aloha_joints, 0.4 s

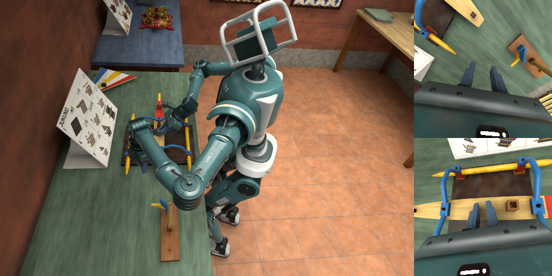R joints 68 13 -96 115 -155 74 -106, 398 100 93, 55 40 -73, 58 -81 0, 15. L joints 75 88 -72 125 -89 92 -89, 334 375 176, 0 0 -100, -81 58 0, 33. Torso joints 397. Base. Camera -71 985 1062, 18 -69 -70, -94 -34 9
[1.308, 1.534, -1.262, 2.174, -1.553, 1.610, -1.551, 0.30, 1.188, 0.226, -1.673, 2.006, -2.700, 1.299, -1.858, 0.13, 0.397, 0.000, 0.000, 0.000]

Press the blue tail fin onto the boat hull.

[1.271, 1.837, -1.299, 2.293, -1.522, 1.504, -2.021, 0.32, 1.190, 0.225, -1.672, 2.000, -2.683, 1.300, -1.863, 0.13, 0.392, 0.000, 0.000, 0.000]
